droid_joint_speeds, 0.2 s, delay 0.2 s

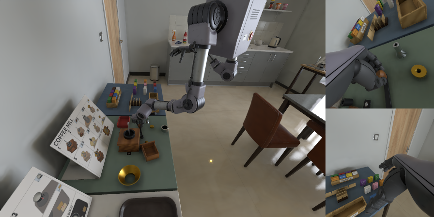R joints -11 8 138 23 -67 23, 442 -205 409, 29 49 -82, 96 -12 27, 96, tips 15 -12 123, 26 105 124, 5 106 125, -16 106 122, -40 102 103. L joints -14 9 82 29 -35 -33, 349 297 34, 0 0 -100, -95 31 0, 17, tips 15 -30 124, 22 -62 125, 5 -63 125, -11 -40 62, -27 -38 56. Torso joints 686. Base. Camera -267 833 759, 50 -65 -57, -76 -65 6

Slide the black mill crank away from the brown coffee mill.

[0.01, 0.01, 0.00, 0.00, 0.00, 0.01, 0.00, 0.000, 0.000, 0.000, 0.000, 0.000, 0.000, 0.000, 0.000, 0.000, 0.000, 0.000, 0.000, 0.000, 0.000, 0.000, 0.08, -0.07, -0.04, -0.08, -0.03, 0.02, 0.98, 0.000, 0.000, 0.000, 0.000, 0.000, 0.000, 0.000, 0.000, 0.000, 0.000, -0.003, -0.005, 0.000, 0.000, -0.006, 0.000, 0.000, 0.000, 0.00]
